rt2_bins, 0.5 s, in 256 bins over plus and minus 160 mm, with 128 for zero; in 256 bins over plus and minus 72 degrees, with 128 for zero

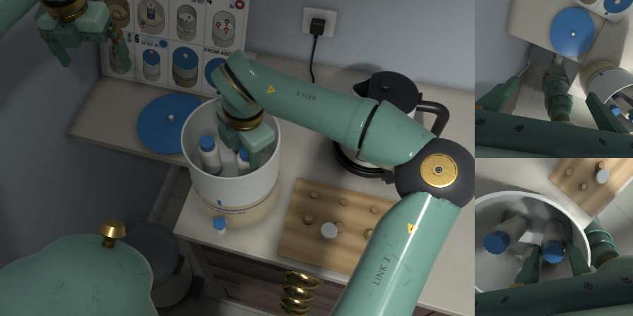R 461 -104 237, 0 0 -100, -73 -68 -1, 39. L 560 190 353, 0 0 -100, 0 -100 0, 110. Camera 60 -184 919, 49 12 -86, 14 -99 -6

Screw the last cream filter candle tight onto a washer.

0 128 128 128 128 128 143 164 128 128 128 128 128 128 0
